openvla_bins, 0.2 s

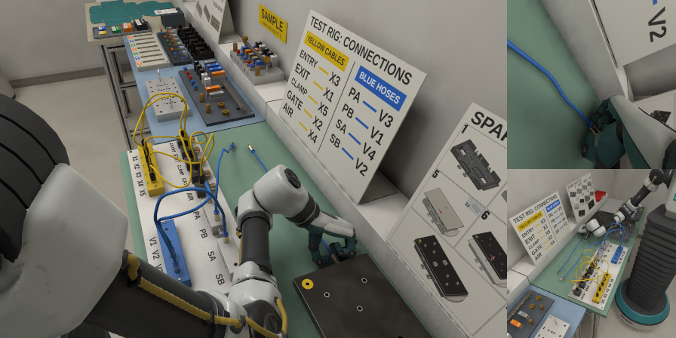R 172 199 747, 15 96 24, 95 -21 24, 8, tips 17 30 106, 18 64 107, 6 44 74, -10 40 66, -22 39 59. Base. Camera 1480, 0 -77 -64

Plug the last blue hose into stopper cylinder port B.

128 127 129 131 126 128 23 128 128 128 128 128 128 128 128 128 128 128 128 128 128 128 128 128 128
